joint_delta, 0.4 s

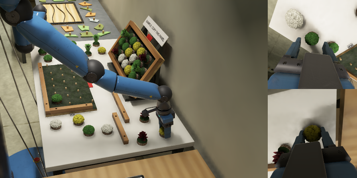R joints 16 43 36 3 -70 -17, 675 -373 21, 17 0 -99, 0 -100 0, 53. L joints 70 0 111 0 -110 -39, 200 540 67, 0 0 -100, 50 -86 0, 72. Torso joints 735. Base. Camera 99 -1417 1027, 30 78 -55, 95 -31 8

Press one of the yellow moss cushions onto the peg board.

R488430708496362519487 L501500499500500499500 B500500500
